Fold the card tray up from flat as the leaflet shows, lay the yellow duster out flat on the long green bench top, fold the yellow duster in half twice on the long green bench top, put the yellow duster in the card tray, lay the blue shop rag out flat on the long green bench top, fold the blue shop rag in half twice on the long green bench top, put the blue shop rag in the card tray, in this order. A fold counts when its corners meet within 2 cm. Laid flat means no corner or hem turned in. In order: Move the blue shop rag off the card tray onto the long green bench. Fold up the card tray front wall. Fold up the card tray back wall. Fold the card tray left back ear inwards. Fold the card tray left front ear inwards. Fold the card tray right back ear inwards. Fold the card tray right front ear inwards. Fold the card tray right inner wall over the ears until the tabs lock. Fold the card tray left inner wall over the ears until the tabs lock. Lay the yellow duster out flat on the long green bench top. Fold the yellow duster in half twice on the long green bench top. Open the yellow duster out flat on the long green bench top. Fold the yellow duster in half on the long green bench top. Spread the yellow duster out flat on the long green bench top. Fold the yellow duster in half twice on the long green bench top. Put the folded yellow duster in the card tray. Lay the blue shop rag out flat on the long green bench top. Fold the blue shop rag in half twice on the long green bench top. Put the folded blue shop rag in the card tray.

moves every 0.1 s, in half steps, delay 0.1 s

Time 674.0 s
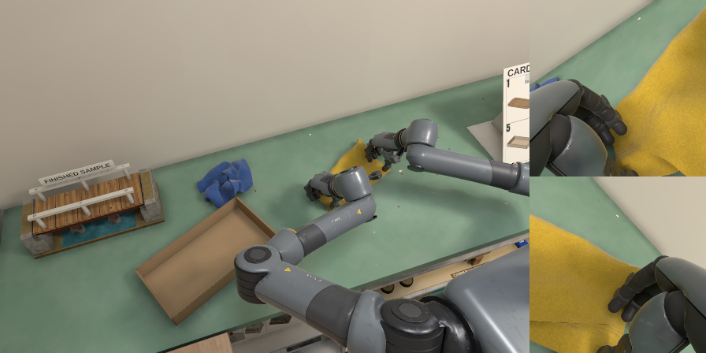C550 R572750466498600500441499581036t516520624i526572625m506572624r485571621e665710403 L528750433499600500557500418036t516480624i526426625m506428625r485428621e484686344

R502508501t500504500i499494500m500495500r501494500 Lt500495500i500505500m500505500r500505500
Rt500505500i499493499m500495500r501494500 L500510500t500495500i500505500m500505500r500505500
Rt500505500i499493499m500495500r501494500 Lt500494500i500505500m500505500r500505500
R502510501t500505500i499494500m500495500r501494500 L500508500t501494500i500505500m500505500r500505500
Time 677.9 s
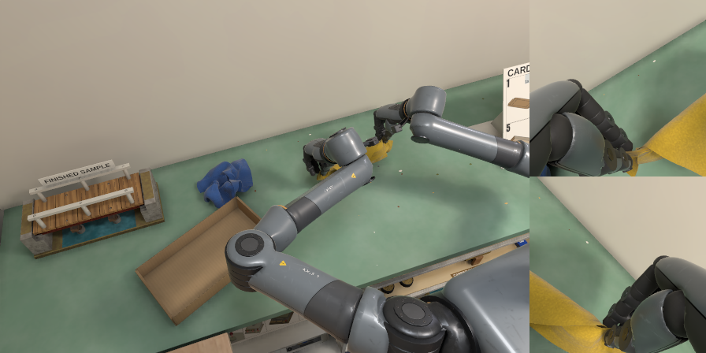C550 R571723467500600499449501586000t515539624i524552625m506550625r487548621e662702410 L524722439500600500549499413000t516462625i524448625m506449626r487452621e482674344

hold
hold
hold
hold
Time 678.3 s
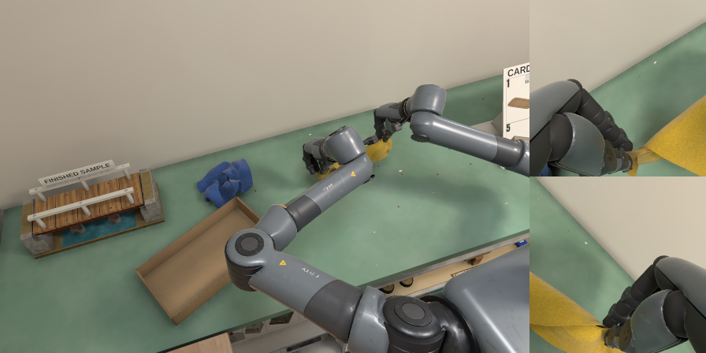C550 R571722467500600499449501586000t515539624i524552625m506550625r487548621e662702410 L524722439500600500549499413000t516462625i524448625m506449626r487452621e482673344

L501500498
hold
hold
R500498500
hold
hold
R500500500
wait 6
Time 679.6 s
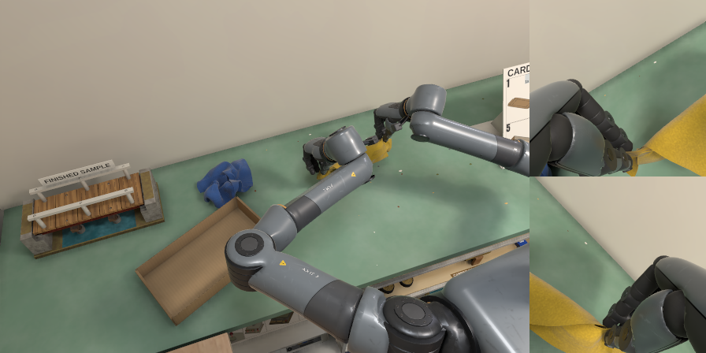C550 R571722467500600499449501586000t515539624i524552625m506550625r487548621e662702410 L524722439500600500549499413000t516462625i524448625m506449626r487452621e482673344

hold
hold
hold
hold
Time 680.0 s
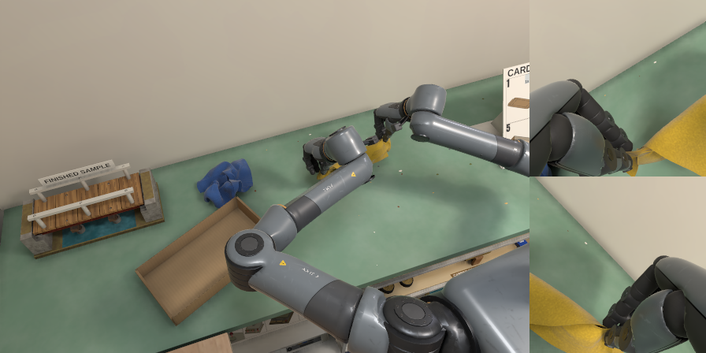C550 R571722467500600499449501586000t515539624i524552625m506550625r487548621e662702410 L524722439500600500549499413000t516462625i524448625m506449626r487452621e482673344

hold
hold
hold
hold
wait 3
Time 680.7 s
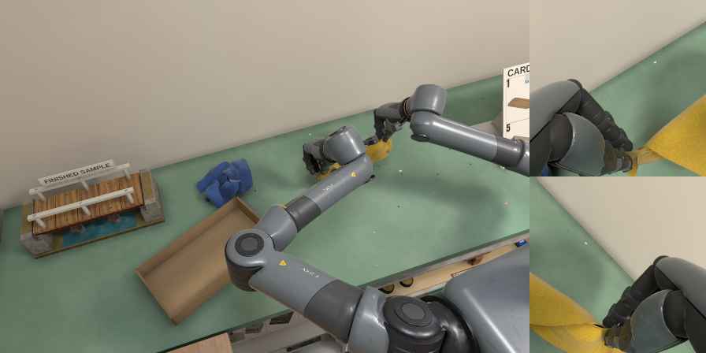C550 R571722467500600499449501586000t515539624i524552625m506550625r487548621e662702410 L524722439500600500549499413000t516462625i524448625m506449626r487452621e482673344

hold
hold
hold
hold
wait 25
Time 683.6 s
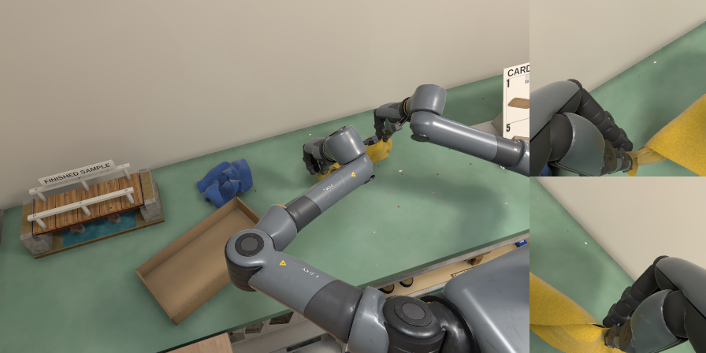C550 R571722467500600499449501586000t515539624i524552625m506550625r487548621e662702410 L524722439500600500549499413000t516462625i524448625m506449626r487452621e482673344

hold
hold
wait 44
R501508498 L501508498
R501518498 L501516498500502500500
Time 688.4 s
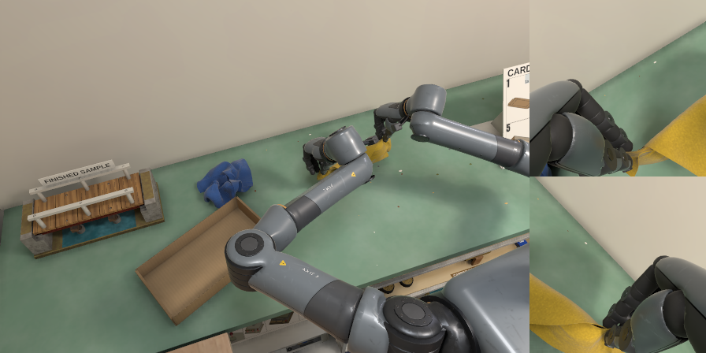C550 R571722467500600499449501586000t515539624i524552625m506550625r487548621e662702410 L524722439500600500549499413000t516462625i524448625m506449626r487452621e482673344

R501530498502502501500 L501526498
R502536496 L502534496
R502536490e513510490 L505536493
R505532483 L507532488
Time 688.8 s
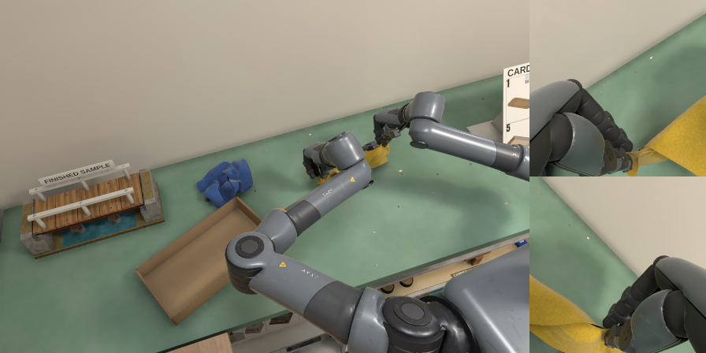C550 R572728467499600500450500587000t515539624i524552625m506550625r487548621e663704408 L524727439500600500548499412000t516462625i524448625m506449626r487452621e482676344

R511528479 L510528480
R513524475 L512524477
R513522473 L511524474e495504491
R511524474 L513524475
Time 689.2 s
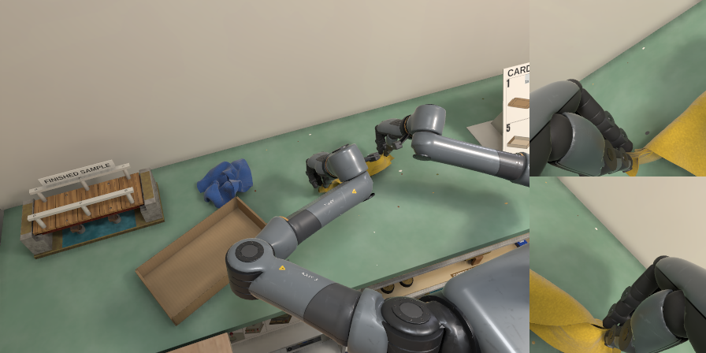C550 R573734463499600500450500587000t515539624i524552625m506550625r487548621e666707406 L526733435500600500548500412000t516462625i524448625m506449626r487452621e482679342

R511526474 L512522477
R512526477 L510524476
R509530484 L508528482
R503534493 L505530489
